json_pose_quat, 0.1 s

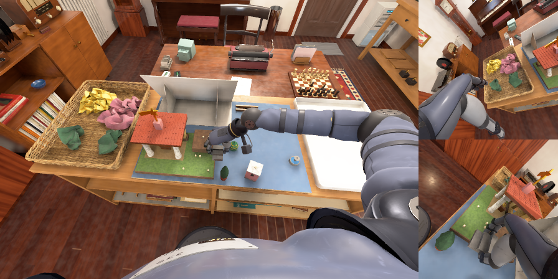R 454 -117 107, 0 0 -100, 26 97 0, 39, tips 15 18 124, 24 72 126, 6 72 125, -10 43 56, -22 42 51. L 398 463 465, 0 0 -100, -100 0 0, 96, tips 15 12 123, 21 -106 124, 4 -106 125, -13 -107 122, -28 -104 102. Base. Head -11 56. Camera 120 -14 713, 55 -11 -83, -20 -98 0
{"right": {"position": [0.454, -0.117, 0.107], "rotation": [0.003, 0.131, 0.991, -0.001], "gripper": 0.039, "thumb": [0.015, 0.018, 0.124], "index": [0.024, 0.072, 0.126], "middle": [0.006, 0.072, 0.125], "ring": [-0.010, 0.043, 0.056], "little": [-0.022, 0.042, 0.051]}, "left": {"position": [0.398, 0.463, 0.465], "rotation": [0.000, 0.707, -0.707, 0.000], "gripper": 0.096, "thumb": [0.015, 0.012, 0.123], "index": [0.021, -0.106, 0.124], "middle": [0.004, -0.106, 0.125], "ring": [-0.013, -0.107, 0.122], "little": [-0.028, -0.104, 0.102]}, "base": [0.000, 0.000, 0.000], "head": [-0.200, 0.979]}

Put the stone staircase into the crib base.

{"right": {"position": [0.457, -0.087, 0.096], "rotation": [0.005, 0.146, 0.989, -0.001], "gripper": 0.024, "thumb": [0.016, 0.032, 0.122], "index": [0.023, 0.065, 0.124], "middle": [0.006, 0.064, 0.123], "ring": [-0.010, 0.042, 0.056], "little": [-0.021, 0.042, 0.051]}, "left": {"position": [0.398, 0.463, 0.464]}}
